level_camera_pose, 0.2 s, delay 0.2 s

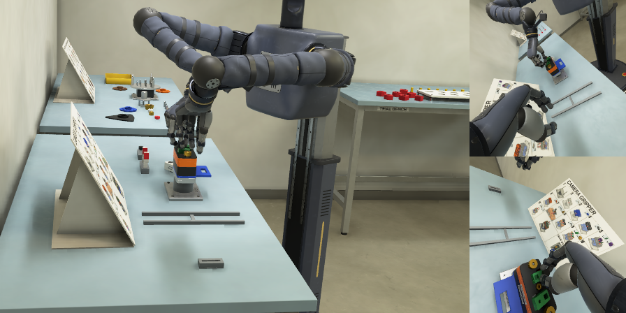R -117 480 1849, 1 100 0, -62 0 -79, 8, tips 15 34 124, 24 55 125, 6 60 125, -10 43 56, -22 42 51. L -59 403 1537, 0 100 0, 30 0 -96, 26, tips 14 -26 124, 24 -67 125, 6 -67 125, -10 -40 66, -22 -39 60. Base. Camera 1490, 2 27 96, 100 -8 0
R471620712501600500438500421008t500500500i500500500m500500500r500500500l500500500 L485601634500600500530500404026t500500500i500500500m500500500r500500500l500500500 B500500500

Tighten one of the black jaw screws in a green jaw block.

R471620712501600500403500475000t501514496i499494498m500492497r499500499
